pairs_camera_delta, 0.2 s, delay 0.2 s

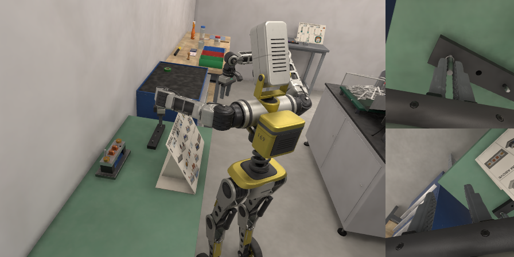R 180 -188 1422, -10 83 55, -64 37 -67, 44. L -202 -41 1581, -9 83 55, 11 56 -82, 11. Base. Camera 910, 9 -83 -55

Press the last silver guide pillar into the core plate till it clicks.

R: position x=+0 y=+0 z=+0 | L: position x=+3 y=-28 z=-18 grip=-10 | base forward=+0 left=+0 turn_left=+0.0
